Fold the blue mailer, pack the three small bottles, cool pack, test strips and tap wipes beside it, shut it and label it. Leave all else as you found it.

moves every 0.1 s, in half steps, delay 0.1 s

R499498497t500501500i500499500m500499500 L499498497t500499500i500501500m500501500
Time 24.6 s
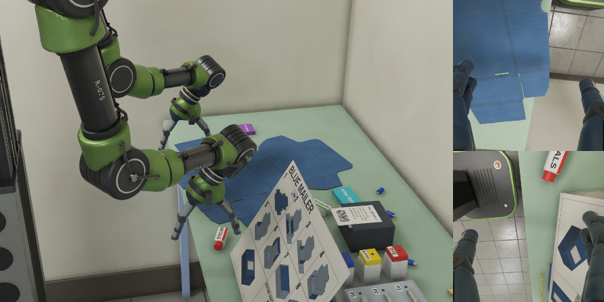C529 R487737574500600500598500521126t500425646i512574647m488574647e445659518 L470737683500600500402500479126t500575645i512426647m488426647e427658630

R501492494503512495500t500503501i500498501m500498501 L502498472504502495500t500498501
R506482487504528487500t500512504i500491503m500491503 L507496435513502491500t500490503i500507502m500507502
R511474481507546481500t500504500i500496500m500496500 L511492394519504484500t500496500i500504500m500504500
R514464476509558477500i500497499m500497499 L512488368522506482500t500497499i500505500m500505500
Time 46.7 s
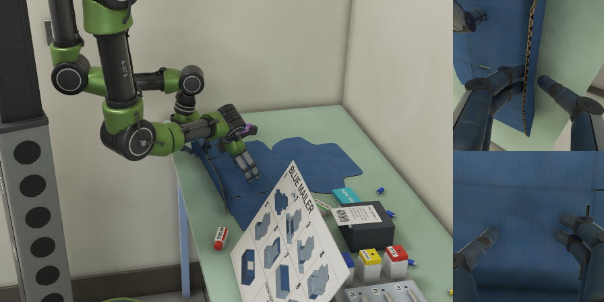C529 R513755675536593511541495409073t500453645i512546647m488541647e441682594 L480748695538592511412539474012t500520645i512492647m488491647e389682690

R496498505 L494502495500496500500m500505500
R497498505m500503500 L486502491500492500500t500495498i500504498m500503498
R496498505 L478500490500490500500t500485495i500510495m500509495
R496498505m500501500 L471500486500488500500t500477490i500516491m500515492
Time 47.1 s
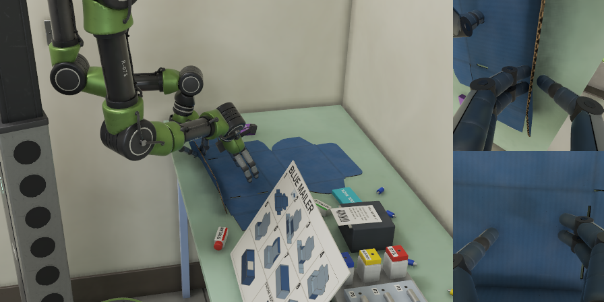C529 R513755676536593511541495409076t500453645i512546647m488546647e441682594 L479748694537592512413539471001t500515644i512497645m488497645e387682690

R494500504 L468500484499486502500t500478489i500517490m500516491
R494504504 L468500483497486501500i500517490m500517491
R496510503 L472500484498486499500i500517491
R497520501 L476502486500488500500
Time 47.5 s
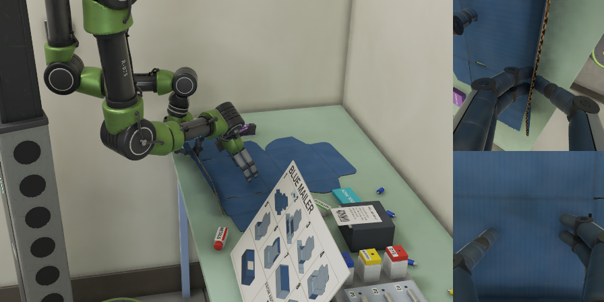C529 R513755676536593511541495409076t500453645i512546647m488546647e441682595 L474748692536592515415539464000t500512643i512499644m488497644e383682690

R498530499 L483500490500490500500
R498536499
R498536499 L493500497500496500500t500482491i500515492m500515492
R497534496 Lt500492497i500507497m500507497
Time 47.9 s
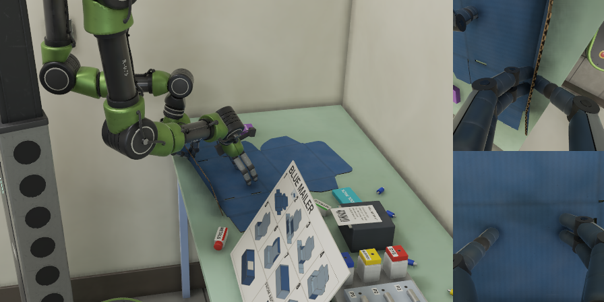C529 R513758677537592512541495409076t500454645i512546647m488548646e442682596 L472749691535592516417539461000t500512643i512499645m488497645e381682690

Rt500499501m500498501 Lt500501500i500500499m500501500
R500532496t500498501 Lt500501500i500498500m500499500
Rm500497502 L501496498500500500500t500499499i500501499m500501499
Rm500496502 L501494498501500498500t500499499i500500499m500500499
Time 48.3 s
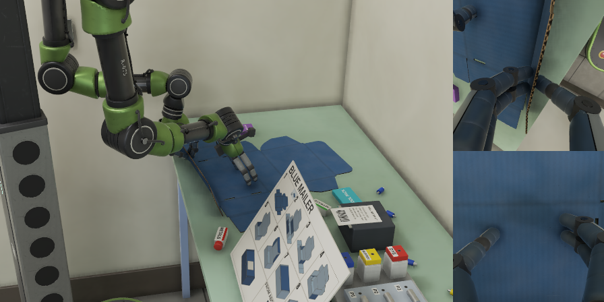C529 R513758677537592512541496409075t500454645i512546647m488548645e442682596 L472748690535592517417539460001t500514643i512497645m488495645e381682690

Rt500497501 L500492500502500496500t500502499i500497499m500497499
Rt500497502m500495503 L500492500502500496500t500515501i500482500m500482500
Rt500496502 Lt500529502i500475502m500470501
Rm500494503 Lt500526502i500473502m500474502
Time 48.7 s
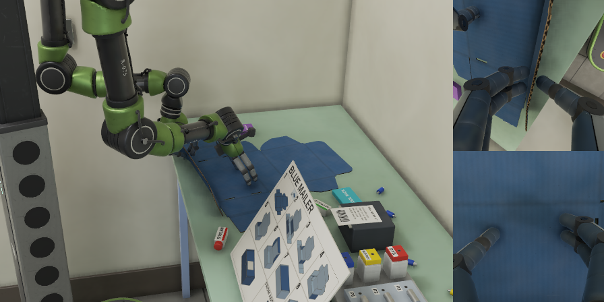C529 R512758677537592512541496409075t500454646i512546647m488548646e442682596 L471747690537591517418541461028t500528644i512484645m488481646e379682690

R500534496m500494502 L504500502t500514501i500478501m500481501
Lt500501500
Rt500495501m500494502 Li500493500
hold
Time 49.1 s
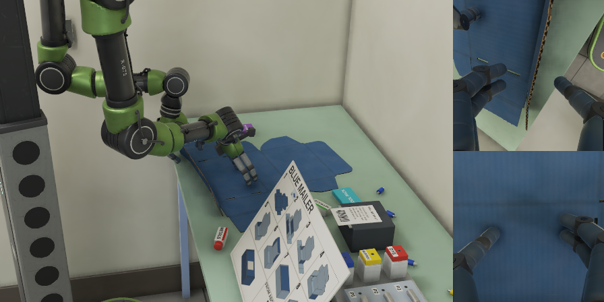C529 R512758677537592512541496409075t500454646i512546647m488547647e442682596 L471747690537591518418541461060t500540645i512463646m488463646e379682690

Rm500493502
Rt500495500
hold
Rt500495500
Rt500495500
Rm500493501
hold
Rt500495500
Rm500492502 L502500505498504499500t500502500i500497500m500497500
L496500513496518494500
Rt500495501 L489500523494534490500t500505500i500495500m500495500
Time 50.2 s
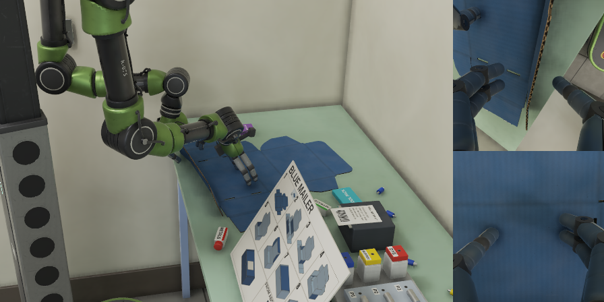C529 R513758677537592512541495409076t500453645i512546647m488547646e442682596 L471747690538591517417541462062t500540645i512461646m488461647e378682690

L482502529491546487500m500496500
L478500532492552485500t500505500i500495500m500495500
L478500532492554485500t500504500i500496500m500496500
L478500532493554483500t500505500i500495500m500495500
